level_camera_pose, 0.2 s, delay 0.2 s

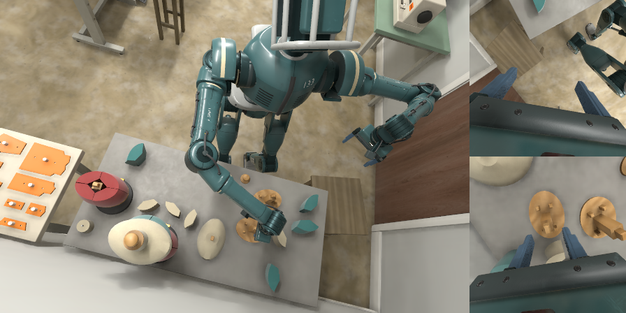R 237 965 71, 1 100 1, 23 -1 97, 52. L 583 791 337, 0 100 0, -61 0 79, 106. Base. Camera 1835, 14 93 34, 99 -15 0
R559741268501600501523499597052 L646698334500600500439500579106 B500500500

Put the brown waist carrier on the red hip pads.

R559744268500600500523500597052
